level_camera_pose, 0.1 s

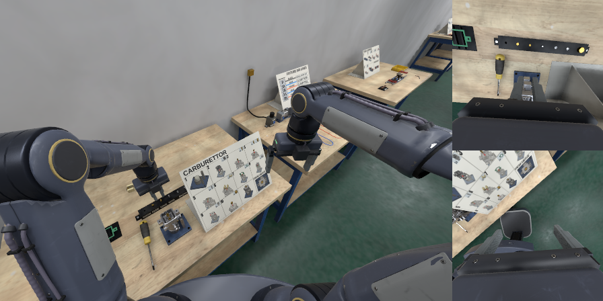R 188 403 349, 0 100 0, 100 0 6, 110. L -270 607 379, 0 100 0, 80 0 60, 18. Base. Camera 772, 0 69 73, 100 0 0
R547601337500600500600500506110 L433652345500600500580500560018 B500500500

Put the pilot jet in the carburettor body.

L427656353500600500580500560018
